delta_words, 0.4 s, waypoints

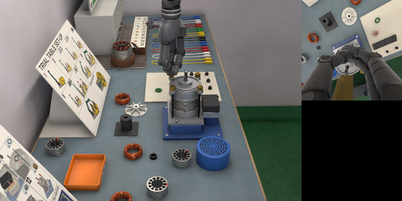R 51 532 1050, 0 100 -1, 51 1 86, 0, tips 0 -9 175, 15 0 176, -15 1 177. Base. Camera 727, -2 53 85, 100 3 0

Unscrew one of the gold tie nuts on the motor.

R right 1 up 4 away 2 tipaway 0 open 10t500489501i500518502m500517501 B500500500
